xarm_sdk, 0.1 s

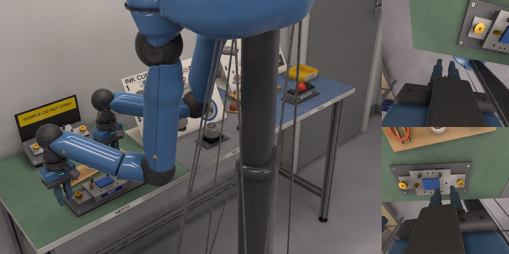R 392 33 118, 0 1 -100, -37 -93 -1, 24. L 417 278 117, 0 0 -100, -50 -87 0, 18. Base. Camera -370 1124 968, 34 -80 -50, -93 -36 -5
right.set_servo_cartesian([392.0, 32.8, 118.1, -179.6, 0.0, -21.9])
right.set_gripper_position(219)
left.set_servo_cartesian([417.4, 277.5, 116.9, 179.9, -0.1, -30.0])
left.set_gripper_position(164)
base.move(0.0, 0.0, 0.0)

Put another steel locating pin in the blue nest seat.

right.set_servo_cartesian([369.2, -16.9, 116.7, -180.1, 0.0, -16.9])
left.set_servo_cartesian([417.4, 277.7, 116.8, 180.0, -0.1, -30.0])
base.move(0.1, 0.1, 0.0)
